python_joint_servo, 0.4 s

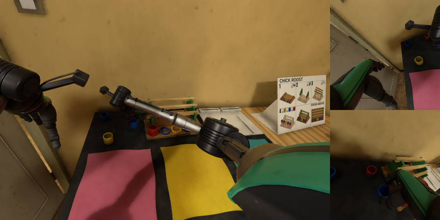R joints 63 36 -54 80 22 -96 99, 630 -295 856, 13 6 -99, 38 -93 0, 33, tips 15 22 124, 23 70 125, 7 71 125, -10 42 57, -22 42 51. L joints 61 2 -40 100 13 -110 43, 538 -14 1006, 0 0 -100, -100 0 0, 96, tips 15 12 123, 21 -106 124, 4 -106 125, -13 -107 122, -28 -104 102. Torso joints 232. Base. Head -38 28. Camera 134 -56 1301, 62 -54 -56, -61 -79 9
right.servo_j([1.097, 0.629, -0.940, 1.402, 0.392, -1.679, 1.729])
right.gripper.move(0.033)
right.move_thumb(0.015, 0.022, 0.124)
right.move_index(0.023, 0.070, 0.125)
right.move_middle(0.007, 0.071, 0.125)
right.move_ring(-0.010, 0.042, 0.057)
right.move_little(-0.022, 0.042, 0.051)
left.servo_j([1.061, 0.041, -0.700, 1.742, 0.221, -1.923, 0.752])
left.gripper.move(0.096)
left.move_thumb(0.015, 0.012, 0.123)
left.move_index(0.021, -0.106, 0.124)
left.move_middle(0.004, -0.106, 0.125)
left.move_ring(-0.013, -0.107, 0.122)
left.move_little(-0.028, -0.104, 0.102)
torso.move(0.232)
base.move(0.000, 0.000, 0.000)
head.move(-0.662, 0.490)

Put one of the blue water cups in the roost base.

right.servo_j([1.085, 0.735, -0.907, 1.645, 0.454, -1.830, 1.766])
right.gripper.move(0.018)
right.move_thumb(0.016, 0.033, 0.123)
right.move_index(0.023, 0.065, 0.124)
right.move_middle(0.006, 0.065, 0.124)
right.move_ring(-0.011, 0.042, 0.057)
right.move_little(-0.021, 0.041, 0.052)
left.servo_j([1.062, 0.040, -0.701, 1.742, 0.221, -1.924, 0.753])
